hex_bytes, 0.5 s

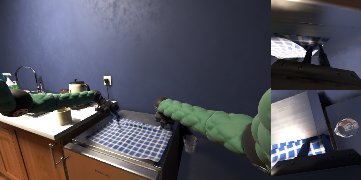R 184 443 777, 22 88 41, 88 0 -48, 42. L -171 420 946, 69 71 -16, 42 -21 88, 22. Camera 591, -1 24 97, 100 4 0

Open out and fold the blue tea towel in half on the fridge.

8007FF8008008008009E582A89F80A7F080F81D9FA
